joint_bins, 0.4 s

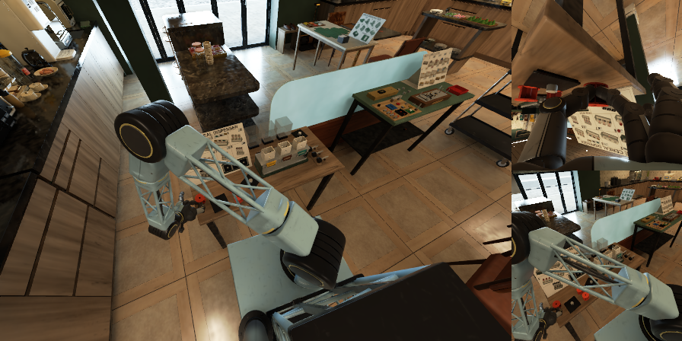R joints -43 57 19 116 -91 61 84, 513 371 49, 62 -36 -69, 56 83 7, 0, tips 0 -13 175, 30 95 176, 0 7 177, -30 103 173. Torso joints 555. Base. Camera 10 182 937, 57 -18 -80, -30 -96 0

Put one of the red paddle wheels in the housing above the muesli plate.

160 104 133 143 147 100 123 0 128 128 128 128 128 128 128 128 128 128 123 130 128 128 128 128
